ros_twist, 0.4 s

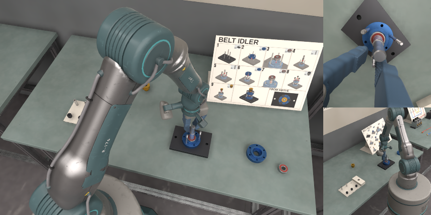R 460 -216 77, -1 1 -100, -50 87 2, 21. Base. Camera -24 -268 938, 53 17 -83, 27 -96 -3

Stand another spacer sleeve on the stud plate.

twist: {linear: {x: 0.002, y: 0.063, z: 0.149}, angular: {x: 0.00, y: 0.00, z: -0.09}}
gripper: {position: 0.021}
cmd_vel: {linear: {x: 0.000, y: 0.000}, angular: {z: 0.000}}
